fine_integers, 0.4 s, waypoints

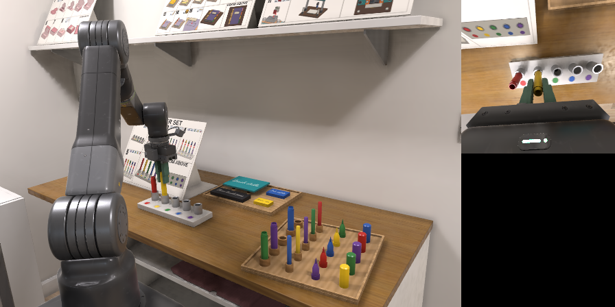R 522 339 110, 0 0 -100, 0 -100 0, 17. Base. Camera -267 -615 529, 74 61 -27, 63 -78 -4
52245,33898,10960,31380,36,53,1707,0,0,0

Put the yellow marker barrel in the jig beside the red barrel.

52148,33948,10283,31392,38,51,1134,-3,-2,1
